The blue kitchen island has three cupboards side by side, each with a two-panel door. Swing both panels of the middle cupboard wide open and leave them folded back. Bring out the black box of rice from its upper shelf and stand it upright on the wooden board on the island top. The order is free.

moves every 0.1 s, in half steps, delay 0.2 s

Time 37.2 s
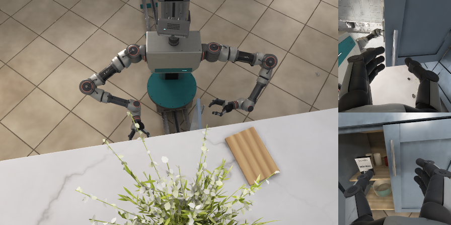C564 R448901390520500402402499480098t500439645i523555647m500555647r477555647e364865472 L572906454404486477523501403046t500533645i523470647m500469647r477469647e660853516

R513504454t500508499i500488500m500488500r500488500
R512502456t500509499i500488500m500488500r500488500
R509500458t500510500i500488500m500488500r500488500
R507500462t500511500i500494500m500494500r500494500
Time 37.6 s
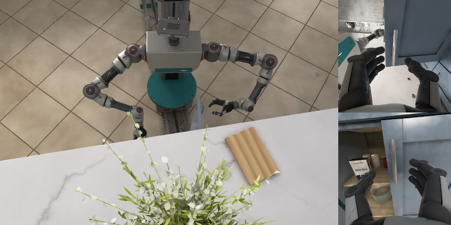C564 R452901378517500401401499483074t500448645i523540647m500540647r477540647e370865465 L572906454404486477523501403046t500533645i523470647m500469647r477469647e660852516

R505500466t500511500i500495500m500495500r500495500
R507500471t500511500i500496500m500496500r500496500
R505500478t500512500
R503500485t500503499
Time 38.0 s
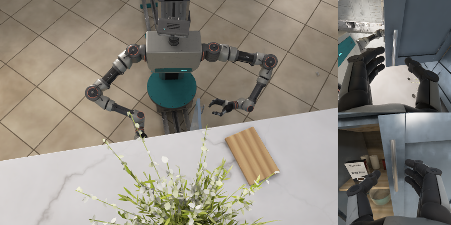C564 R453902370517500401401499483054t500459645i523531647m500531647r477531647e374866461 L572906454404486477523501403046t500533645i523470646m500469647r477469647e660852516

R499500490t500513497i500492498m500492498r500492498
R500500494t500504500i500499500m500499500r500499500
Rt500508499i500497499m500497499r500497499
Rt500500501i500503501m500503501r500503501
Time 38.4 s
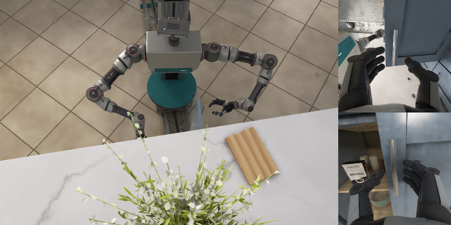C564 R454902367517500401401499483038t500469644i523525646m500525646r477525646e376866460 L572906454404486477523501403046t500533645i523470647m500469647r477469647e660852516

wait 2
Rt500502501i500497500m500497500r500497500
Rt500504500i500495500m500495500r500495500
Rt500505500i500495500m500495500r500495500
Rt500505500i500495500m500495500r500495500
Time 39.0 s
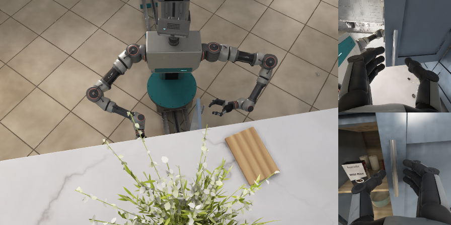C564 R454902366517500401401499483038t500471645i523527647m500527647r477527647e376866459 L572906454404486477523501403046t500533645i523470646m500469647r477469647e660852516

Rt500505500i500495500m500495500r500495500
Rt500505500i500495500m500495500r500495500
Rt500505500i500495500m500495500r500495500
Rt500505500i500495500m500495500r500495500
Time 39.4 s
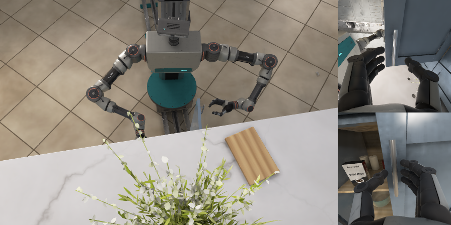C564 R454902366517500401401499483026t500476645i523520647m500520647r477520647e376866459 L572906454404486477523501403046t500533645i523470647m500469647r477469647e660852516

Rt500505500i500495500m500495500r500495500
Rt500505500i500495500m500495500r500495500
Rt500505500i500495500m500495500r500495500
Rt500505500i500495500m500495500r500495500
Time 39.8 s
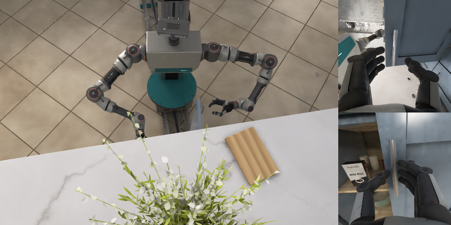C564 R454902366517500401401499483015t500482645i523515647m500515647r477515647e376866459 L572906454404486477523501403046t500533645i523470646m500469647r477469647e660852516

Rt500505500i500494500m500494500r500494500
Rt500505500i500494500m500494500r500494500
Rt500505500i500494499m500495499
Rt500501500i500498499m500498499r500498499
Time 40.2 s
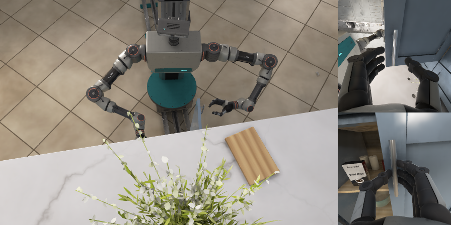C564 R454902366517500401401499483005t500487645i523510647m500509647r477509647e376866459 L572906454404486477523501403046t500533645i523470646m500469647r477469647e660852516

Rt500511495i500493497m500493497r500493497
Rt500521488i500488494m500488494r500488494
Rt500528482i500484492m500484492r500484492
Rt500524484r500488493
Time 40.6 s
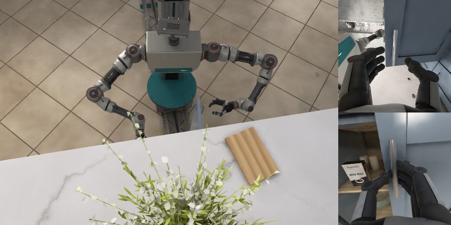C564 R454902366517500401401499483000t500492644i523505646m500506647r477505646e376866459 L572906454404486477523501403046t500533645i523470647m500469647r477469647e660852516

Rt500521486i500493497m500481491r500493497
Ri500496498r500496498
Rr500497499
R500500503i500496498
R497500508502500499500
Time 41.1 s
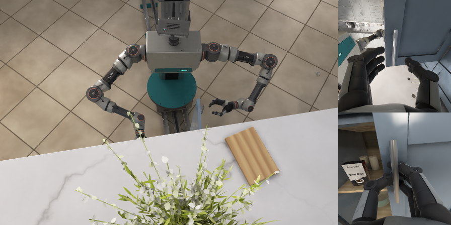C564 R454902366517500401401499483000t500500640i523493641m500509647r477493641e376866459 L572906454404486477523501403046t500533645i523470647m500469647r477469647e660852516

R495500515e491492505
R493500519500498500500i500497499r500497499
R494500521500496500500
R494500524500496500500
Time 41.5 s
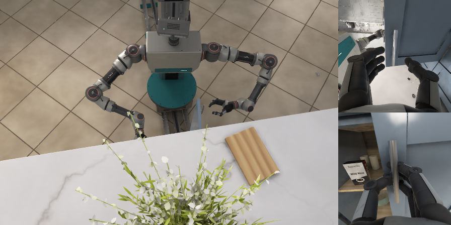C564 R453902369518501402402500482000t500500640i523492640m500509647r477493640e375865460 L572906454404486477523501403046t500533645i523470647m500469647r477469647e660853516

R492500525500496500500m500478490r500496498
R491500526500494500500
R489500528500494500500i500496498
R486500530500496500500
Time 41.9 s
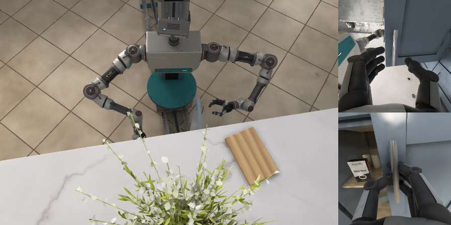C564 R451902374521501402402500479000t500501640i523493641m500510648r477493641e371865464 L572906454404486477523501403046t500533645i523470647m500469647r477469647e660853516

R485500531500494500500
R485498531500494500500
R483498533500494500500t500517489
R480500535500494500500
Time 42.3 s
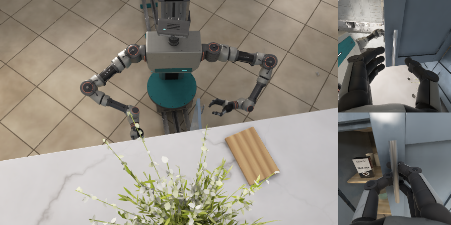C564 R448902379525501403403500475000t500501640i523492641m500510648r477492641e365864470 L572906454404486477523501403046t500533645i523470646m500469647r477469647e660853516

R479500537499494498500e473488536
R477498538499492498500r500495497
R476498536500492500500m500477490
R474500538500492500500i500496498
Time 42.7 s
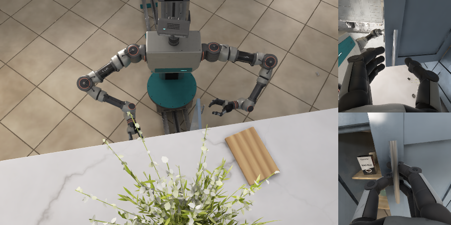C564 R443902388530501405405500470000t500502640i523492641m500510648r477492641e360862477 L572906454404486477524501403046t500533645i523470647m500469647r477469647e660852516

R472500538500492500500
R469500537500492500500m500476489
R469498537500492500500
R466498537500492500500t500515490i500495497
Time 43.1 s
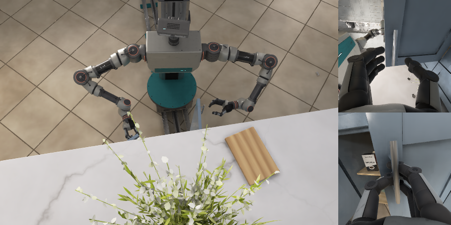C564 R438902394535501406406500465000t500503639i523492641m500510648r477492641e354860488 L572906454404486477524501403046t500533645i523470646m500469647r477469647e660852516

R465500536500492500500r500494497
R463500534500492500500
R460500534500492500500
R458500534500492500500
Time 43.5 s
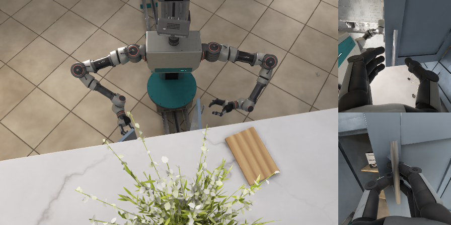C564 R429901403541501409409500459000t500503639i523492641m500511648r477492641e348857500 L572906454404486477524501403046t500533645i523470647m500469647r477469647e660852516

R456498532500490500500
R458498531500490500500
R457500529500490500500i500496498
R454500526499490498500
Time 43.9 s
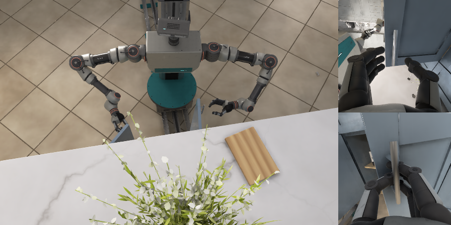C564 R419901409548501412412500452000t500503639i523492640m500511648r477492641e345854513 L572906454404486477524501403046t500533645i523470646m500469647r477469647e660852516

R451498526500490500500
R453500525500490500500
R451500523497490500500i500495498
R452500520499490498500r500494496
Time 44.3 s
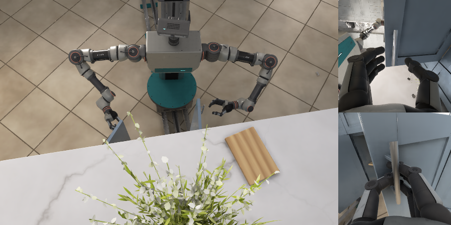C564 R409901414555501416416500445000t500503639i523492641m500511649r477492641e344850522 L572906454404486477524501403046t500533645i523470646m500469647r477469647e660852516

R452500520500490500500
R452500518500490500500i500494497
R453500516500490500500i500494496
R455500515500490500500
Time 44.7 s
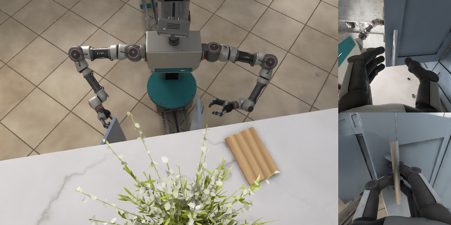C564 R399901417562501421421500438000t500503639i523492642m500511649r477492641e344848527 L572906454404486477524501403046t500533645i523470647m500469647r477469647e660852516

R454500513500490500500t500514491
R454500511500490500500t500516489i500496498r500496499
R455500509499492498500
R458500510499492498500m500475489
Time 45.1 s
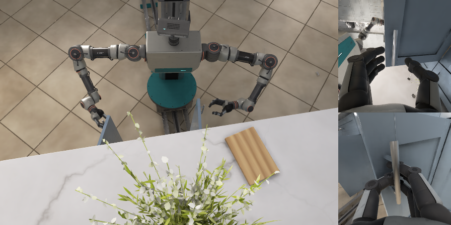C564 R390901419568501427427500432000t500503640i523492641m500511649r477492640e344847528 L572906454404486477523501403046t500533645i523470647m500469647r477469647e660852516

R460500508500492500500i500495497r500494496
R463500506500494500500i500494497r500492496
R464500504500494500500
R464500504500494500500t500516489r500494497
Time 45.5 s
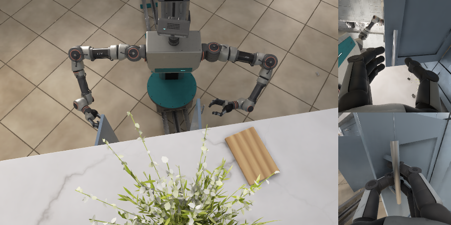C564 R381901420573501432432500427000t500504639i523493642m500511649r477493642e344848527 L572906454404486477523501403046t500533645i523470646m500469647r477469647e660852516

R466500503500494500500
R467500502499494498500m500474488
R470498502499496498500
R473498502500496500500t500517488
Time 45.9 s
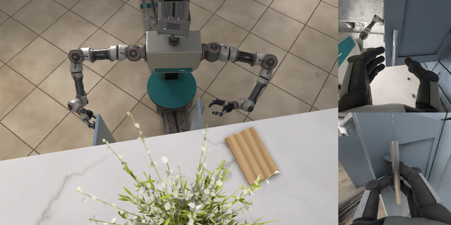C564 R375901419576501435435500424000t500504640i523492642m500511649r477493642e344849524 L572906454404486477523501403046t500533645i523470647m500469647r477469647e660852516

R476500502500496500500
R476500502500496500500
R479500503
Rr500494496
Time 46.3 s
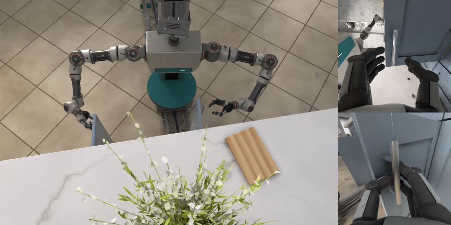C564 R370901419579501439439500421000t500504640i523492642m500511649r477493642e344851521 L572906454404486477523501403046t500533645i523470646m500469647r477469647e660852516

hold
hold
R494500505r500494497
R491500505500500500500
R485500505
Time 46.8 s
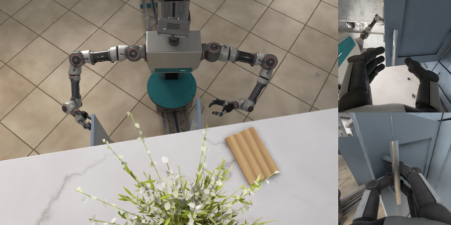C564 R368901418580501440440500420000t500504640i523492642m500511649r477492641e344852520 L572906454404486477523501403046t500533645i523470646m500469647r477469647e660852516

R484500503498498501500
R484500503i500494497
R484500503m500473488
R484500503499500498500
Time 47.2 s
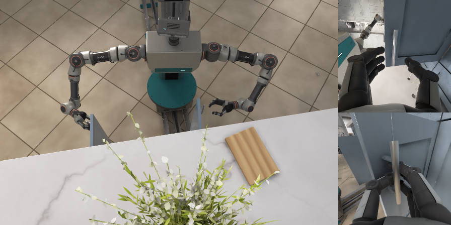C564 R366901418581501441441500419000t500504640i523492642m500511649r477492642e344853519 L572906454404486477523501403046t500533645i523470646m500469647r477469647e660852516

R483500504
R484500503500498500500
R484500503t500517487
R484500503500500500500
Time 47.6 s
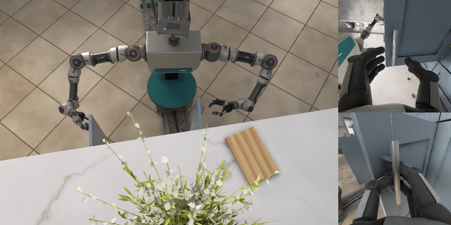C564 R364901417582500442442500418000t500504640i523492642m500511649r477492642e345854517 L572906454404486477523501403046t500533645i523470647m500469647r477469647e660852516

R484500503500500500500
R481500503500498500500
R481500503
R484500503500500500500
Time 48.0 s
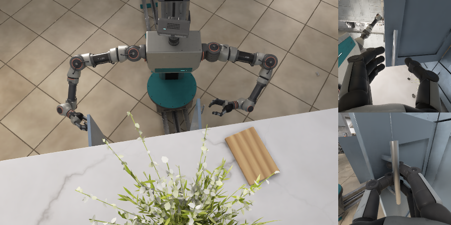C564 R361901417583501444444500417000t500504640i523492642m500511649r477492642e345856515 L572906454404486477523501403046t500533645i523470646m500469647r477469647e660852516

R484500503500498500500
R481500503
R481500503500500500500
R484500503498498501500
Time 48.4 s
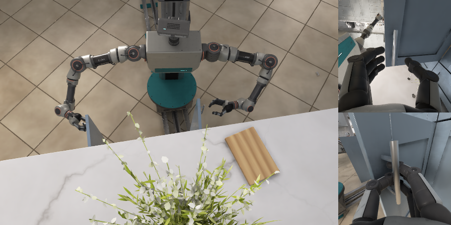C564 R359901416584501446446500416000t500504640i523492642m500511649r477492642e346858513 L572906454404486477523501403046t500533645i523470646m500469647r477469647e660852516

R484500503
R483500502500500500500r500495497
R483500502
R483500502499498498500
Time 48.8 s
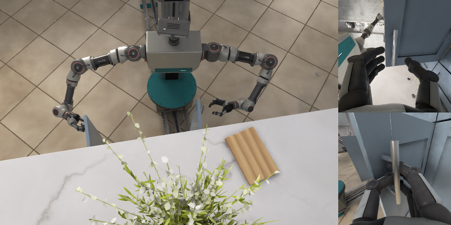C564 R356901415585501447447499415000t500504640i523492642m500511649r477492642e346859510 L572906454404486477523501403046t500533645i523470647m500469647r477469647e660852516

R481500503e504502483
R483500502500500500500
R483500502500500500500i500493496
R483500502500498500500
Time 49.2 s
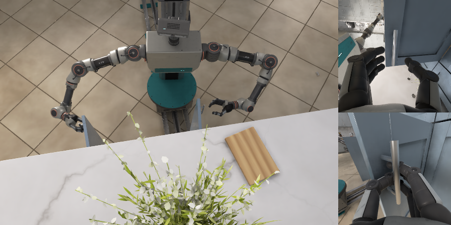C564 R354901414586500449449499414000t500504640i523492642m500511649r477492642e347861507 L572906454404486477523501403046t500533645i523470647m500469647r477469647e660852516

R483500502
R483500502500500500500
R483500502500500500500t500518487r500495498
R483500502500498500500
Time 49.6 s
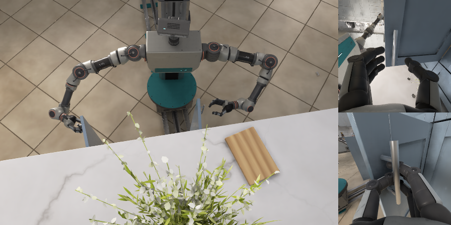C564 R352901414587500451451500413000t500504640i523492642m500511649r477492642e348863503 L572906454404486477523501403046t500533645i523470647m500469647r477469647e660852515

R483500502
R483500502r500494496
R480500501498500501500i500494497r500494497
R500500500500500500500t500519486m500472487
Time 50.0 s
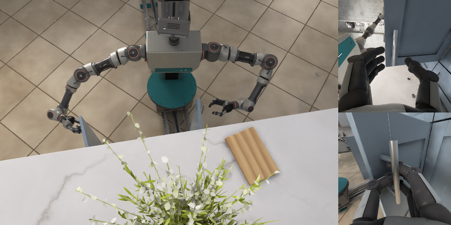C564 R350902413588501452452500412000t500504640i523492642m500511649r477492642e350866499 L572906454404486477523501403046t500533645i523470647m500469647r477469647e660852515

Rt500520485r500496498
R500500503r500496498
hold
hold
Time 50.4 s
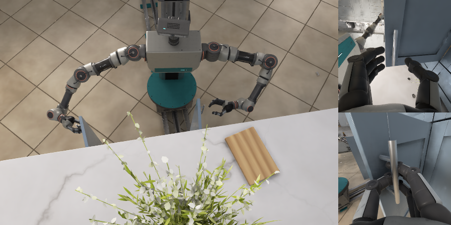C564 R350902413588501452452500412000t500503640i523491642m500511650r477491642e350866499 L572906454404486477523501403046t500533645i523470646m500469647r477469647e660852515

hold
Rt500514490i500497498m500480492r500497498
R496500501t500504498i500499500m500494499r500499500
R494500500t500499500i500501500m500501500r500501500
R493500498t500498500i500501500r500501500
R492500499t500498500i500502500m500501499r500502500
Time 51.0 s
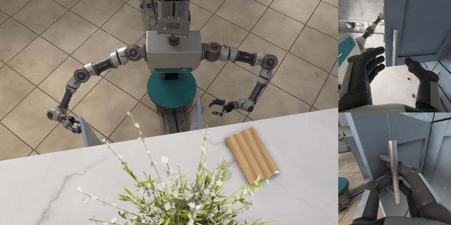C564 R350902413588501453453500412000t500503640i523491642m500511650r477492642e350866499 L572906454404486477523501403046t500533645i523470647m500469647r477469647e660852515

R492500499t500498500i500503500m500501499r500503500
R490500501t500494500i500510501m500503498r500510501
R489500502t500485501i500518503m500506498r500517503
R484500506t500476501i500518503m500510498r500518503
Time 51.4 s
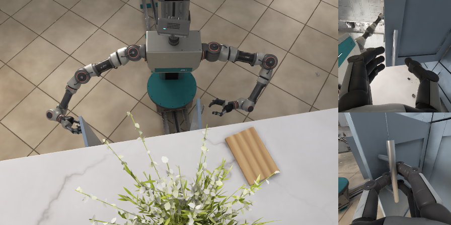C564 R348902412588501453453500412000t500497643i523494642m500514650r477494642e351867497 L572906454404486477523501403046t500533645i523470646m500469647r477469647e660852515

R479500510t500473500i500520503m500509498r500520503
R475500514t500482501i500516502m500506499r500516502
R469498519t500495501r500511501
R461498531499506498500t500503501i500506501
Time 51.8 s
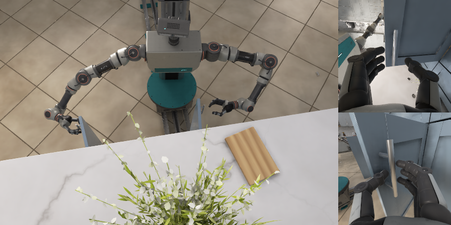C564 R344902414588501452452500412031t500474644i523515645m500522647r477515646e352869496 L572906454404486477523501403046t500533645i523470647m500469647r477469647e660852515

R455500543499514498500
R465500554500516500500
R484502561500514500500r500501500
R501500565500512500500
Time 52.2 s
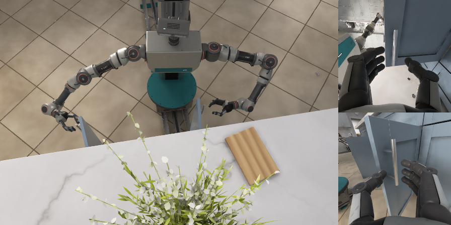C564 R335902422584500446446500416033t500473645i523523646m500524647r477523646e352871498 L572906454404486477523501403046t500533645i523470646m500469647r477469647e660852515

R513500568500510500500
R528500558500506500500
R541500544501504502500
R552502537501504502500
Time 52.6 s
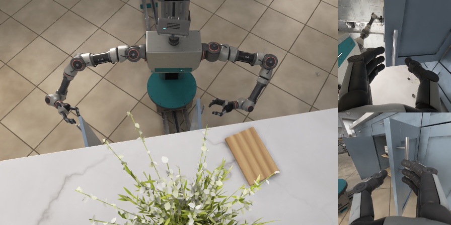C564 R336902436579500439439500421032t500474645i523523647m500524647r477524646e345857517 L572906454404486477524501403046t500533645i523470647m500469647r477469647e660852515

R560502533500504500500
R565504523500504500500
R566504515e503474537
R564502511500504500500
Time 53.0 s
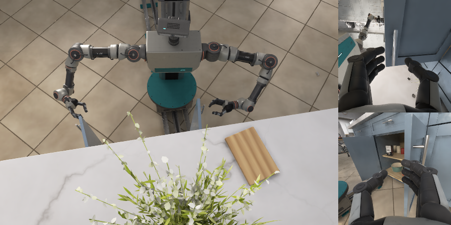C564 R349902443577500436436500423032t500474645i523523647m500524647r477524646e344845528 L572906454404486477524501403046t500533645i523470647m500469647r477469647e660852515

R563502506500506500500
R565504505501506502500
R564504501501506502500
R553502497500506500500
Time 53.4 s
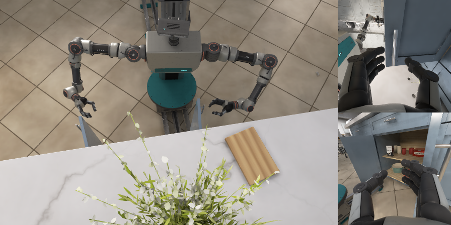C564 R363903445574500433433500426032t500474645i523523647m500524647r477524646e344840536 L572906454404486477523501403046t500533645i523470647m500469647r477469647e660853516

R540502495500504500500
R533502493500504500500
R532502494500504500500
R520502496
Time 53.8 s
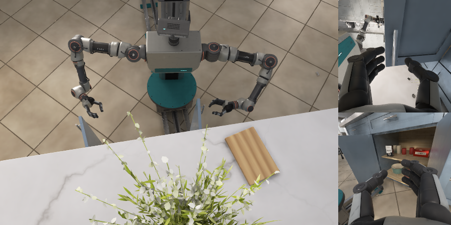C564 R373903445572500430430500428032t500474645i523523647m500524647r477524646e345837538 L572906454404486477523501403046t500533645i523470646m500469647r477469647e660853516

hold
R500500500
hold
R503500500t500497500i500504500m500503500r500503500
R511500498500502500500t500491500i500509500m500509500r500509500
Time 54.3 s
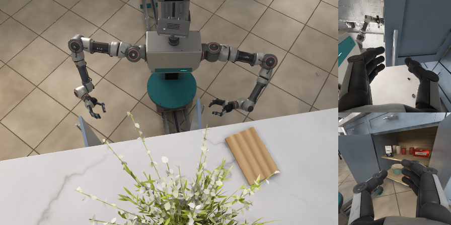C564 R377904444570500429429500430032t500474645i523523647m500524647r477524646e345837539 L572906454404486477523501403046t500533645i523470647m500469647r477469647e660853516

R523502493500504500500t500486500i500514500m500514500r500514500
R541504489500504500500t500483500i500517500m500517500r500517500
R556506486500506500500t500481500i500518500m500518500r500518500
R565506481501508502500t500480500i500519500m500518500r500519500
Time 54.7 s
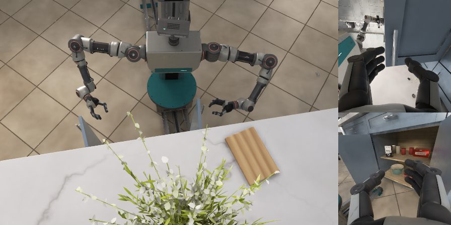C564 R381904443569500428428500431050t500466645i523533647m500534647r477534647e345837539 L572906454404486477523501403046t500533645i523470647m500469647r477469647e660853516

R574508476501508502500t500480500i500519500m500519500r500519500
R579508475500508500500t500482500i500518500m500518499r500519500
R577508476500508500500t500486500i500515499m500515499r500514499
R577508476500508500500t500489499
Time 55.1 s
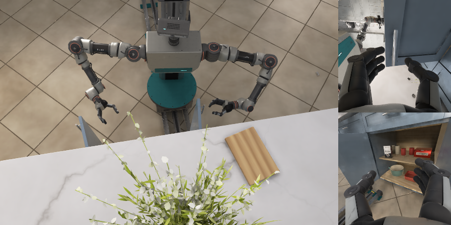C564 R396906438565500424424500435094t500444645i523556647m500556647r477556647e345840537 L572906454404486477523501403046t500533645i523470647m500469647r477469647e660853516

R576510475501508502500t500493500r500504500
R577510473501508502500
R576510472500510500500
R576510472500510500500t500499500
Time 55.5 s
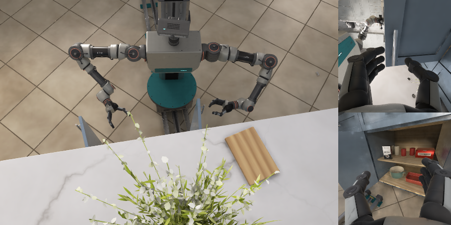C564 R413908432560500420420499440118t500432645i523568646m500568647r477568646e344846530 L572906454404486477523501403046t500533645i523470647m500469647r477469647e660853516

R575510470501508502500e508536430
R575512470503508500500
R573514469503510500500e519540415
R575512468501510502500
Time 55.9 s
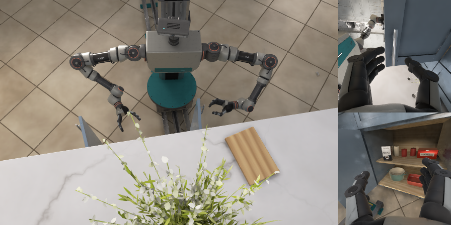C564 R430910426554500416416500446120t500431645i523568646m500568647r477568647e345855517 L572906454404486477523501403046t500533645i523470647m500469647r477469647e660852515

R575510468501510502500
R574512466501510502500
R572512464500510500500e548542409
R571512463500508500500
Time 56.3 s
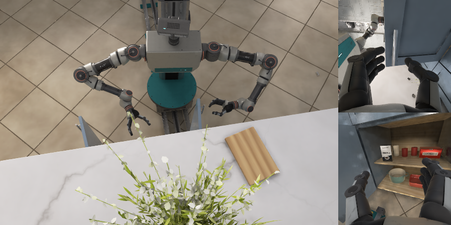C564 R445912420549500413413500451120t500430645i523568646m500568647r477568647e350864497 L572906454404486477523501403046t500533645i523470647m500469647r477469647e660852515

R570512461500508500500
R567510458500508500500
R567510458501508502500
R567510458503508500500e568528431
